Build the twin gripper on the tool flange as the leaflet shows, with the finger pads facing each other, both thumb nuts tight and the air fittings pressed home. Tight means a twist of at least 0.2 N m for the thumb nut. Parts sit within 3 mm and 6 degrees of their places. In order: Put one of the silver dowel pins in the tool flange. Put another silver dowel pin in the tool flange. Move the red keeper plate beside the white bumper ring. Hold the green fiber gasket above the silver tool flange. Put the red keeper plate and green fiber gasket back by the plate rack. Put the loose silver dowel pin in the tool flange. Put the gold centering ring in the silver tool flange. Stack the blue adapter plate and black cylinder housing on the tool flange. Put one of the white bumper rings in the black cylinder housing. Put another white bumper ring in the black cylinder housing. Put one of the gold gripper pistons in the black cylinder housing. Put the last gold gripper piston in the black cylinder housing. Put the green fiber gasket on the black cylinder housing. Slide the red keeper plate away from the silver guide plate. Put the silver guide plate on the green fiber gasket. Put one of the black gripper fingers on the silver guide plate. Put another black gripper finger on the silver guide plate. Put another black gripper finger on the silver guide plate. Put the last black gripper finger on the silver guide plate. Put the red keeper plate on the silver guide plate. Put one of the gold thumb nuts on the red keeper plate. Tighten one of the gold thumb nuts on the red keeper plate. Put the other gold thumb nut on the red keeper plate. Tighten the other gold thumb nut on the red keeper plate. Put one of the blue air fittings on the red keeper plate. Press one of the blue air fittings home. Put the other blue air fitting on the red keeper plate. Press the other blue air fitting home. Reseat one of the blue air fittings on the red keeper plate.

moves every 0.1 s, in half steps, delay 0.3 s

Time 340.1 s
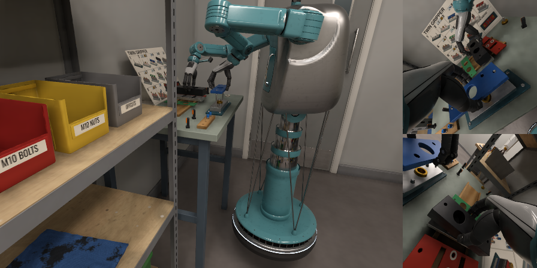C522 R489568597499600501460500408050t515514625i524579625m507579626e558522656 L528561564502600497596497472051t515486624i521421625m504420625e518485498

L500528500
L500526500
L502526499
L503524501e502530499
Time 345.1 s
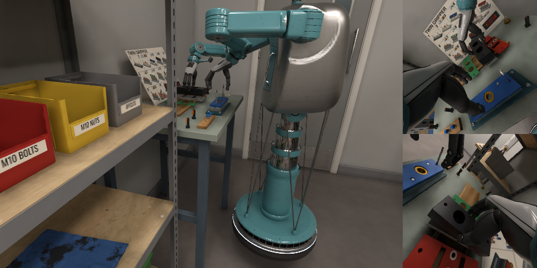C522 R489568597499600501460500408051t515514625i524579625m506579626e559521655 L525558561502600497596498472070t515496624i521411625m504411625e517491491

R500492500 L481478478500526500500e505472446
R502486499 L480482476500528500500
R504480498 L480484476502526499500
R505472497 L479486475502526499500
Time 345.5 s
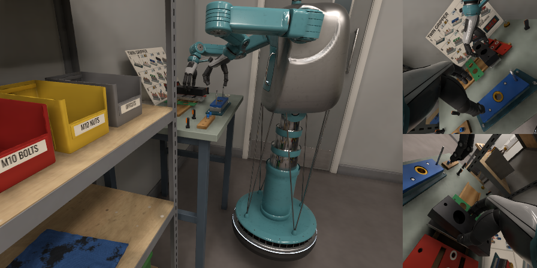C522 R489568597499600501460500408051t515514625i524579625m506579626e559521655 L522553558501600497593498464070t515496624i521411625m504411625e518486483

R508466494 L478490473500528500500
R511462490500508500500 L476492474500528500500
R513464489500516500500 L476494474502526499500e520488448
R514466489500522500500 L478496473503526501500
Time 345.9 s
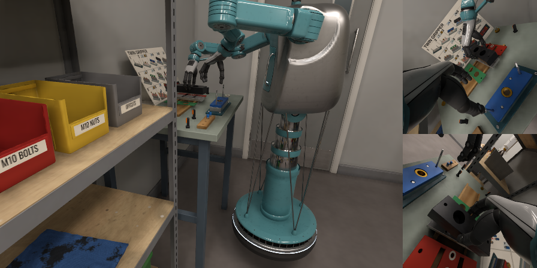C522 R490565597499600501460500408051t515514625i524579625m506579626e559520656 L517549552501600497584498445070t515496624i521411625m504411625e520482470

R514468489500524500500 L477496471502526499500
R515470486500524500500 L475498472500528500500
R517470485500526500500 L476500474500528500500
R521472483498526501500 L476500474502526499500
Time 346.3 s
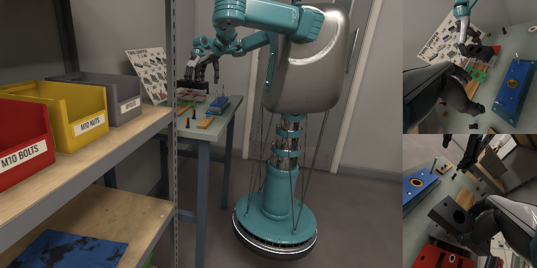C522 R493558595499600501451500413050t515514625i524579625m506579626e560518659 L512548547500600498570498429070t515496624i521411625m504411625e524480459

R523474482498524501500 L477498471502526499500
R523476482500524500500 L477500471500528500500
R522476481500524500500t502521496 L475500472501528502500e512490483
R522478481499524498500e496494497 L476502474501528502500
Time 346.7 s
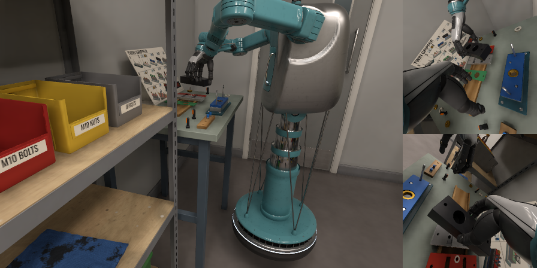C522 R496553592499600501435500424050t515514625i524579625m506579626e561517661 L507548541501600499554499416070t515496624i521411625m504411625e528479451

R522480481499524498500 L478502473500528500500
R524480480500526500500 L477504471500526500500
R525486477500526500500 L478506473500526500500
R524486475500524500500 L482502477500522500500
